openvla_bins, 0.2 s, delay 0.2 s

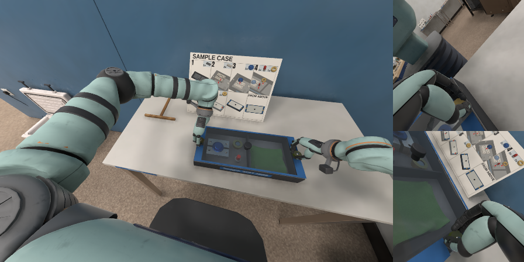R 392 91 518, 3 60 80, -24 -77 59, 15, tips 17 26 103, 17 50 104, 3 57 105. L 8 35 570, 2 60 80, 24 -78 57, 9, tips 17 -31 102, 18 -48 103, 3 -58 106. Base. Head 14 49. Camera 1400, -2 -59 -80

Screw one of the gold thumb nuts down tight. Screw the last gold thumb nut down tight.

129 128 128 128 128 128 0 129 130 128 128 127 128 128 126 128 129 128 128 128 128 128 2 128 128 128 128 129 128 127 127 129 128 128 128 128 128
